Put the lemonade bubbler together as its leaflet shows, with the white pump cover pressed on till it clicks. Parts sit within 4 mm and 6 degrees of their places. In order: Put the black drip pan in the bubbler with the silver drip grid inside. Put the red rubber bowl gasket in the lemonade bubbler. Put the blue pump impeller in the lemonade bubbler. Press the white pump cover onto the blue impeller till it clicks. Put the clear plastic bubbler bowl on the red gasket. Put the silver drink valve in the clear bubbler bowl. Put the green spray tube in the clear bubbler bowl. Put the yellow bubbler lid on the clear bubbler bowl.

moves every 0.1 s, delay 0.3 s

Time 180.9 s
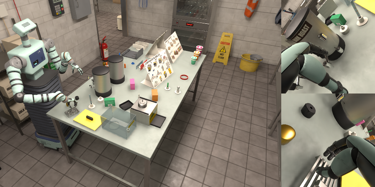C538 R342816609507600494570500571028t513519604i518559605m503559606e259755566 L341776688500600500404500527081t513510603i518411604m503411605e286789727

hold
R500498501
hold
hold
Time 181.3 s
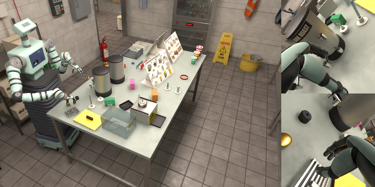C538 R341811609507600494570500571028t513519604i518559605m503559606e258753564 L341776688500600500404500527081t513510603i518411604m503411605e286789727

hold
R503501494500501500500
R507504488
R506507490501501499500
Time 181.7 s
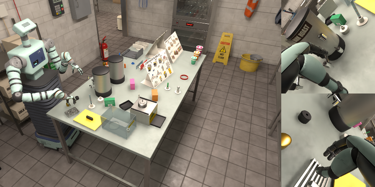C538 R341811609507600494571500571028t513519604i518559605m503559606e258753564 L341776688500600500404500527081t513510603i518411604m503411605e286789727

R504510495
R501512498
R499511500
R499510501
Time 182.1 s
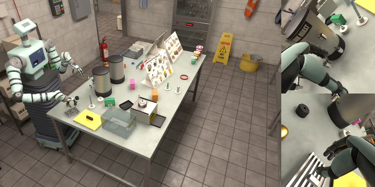C538 R344814605507600495571498570028t513519604i518559605m503559606e259754566 L341776688500600500404500527081t513510603i518411604m503411605e286789727

R500509501
hold
R499508500
hold
